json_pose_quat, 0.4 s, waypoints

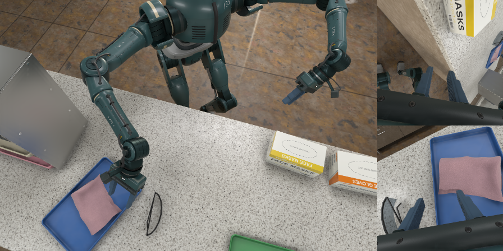R 569 -591 75, 30 -56 -77, -88 -48 1, 65. L 529 113 95, -1 -66 -75, -1 -75 66, 29. Camera 806 -447 891, -40 19 -89, 46 89 -1
{"right": {"position": [0.569, -0.591, 0.075], "rotation": [0.175, 0.811, -0.478, 0.288], "gripper": 0.065}, "left": {"position": [0.529, 0.113, 0.095], "rotation": [0.355, 0.935, -0.005, -0.003], "gripper": 0.029}}

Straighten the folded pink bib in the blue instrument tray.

{"right": {"position": [0.573, -0.613, 0.053], "rotation": [0.187, 0.814, -0.478, 0.272], "gripper": 0.026}, "left": {"position": [0.529, 0.114, 0.095]}}
